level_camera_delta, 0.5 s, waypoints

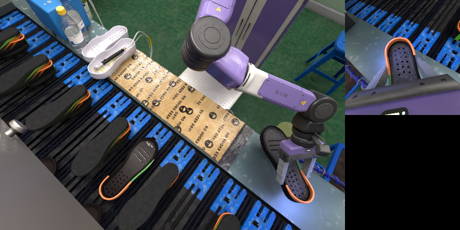R 425 617 64, 9 77 -63, -99 0 -15, 76. Camera 684, 4 91 42, 100 -4 0

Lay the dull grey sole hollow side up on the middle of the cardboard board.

R495482502500499500490
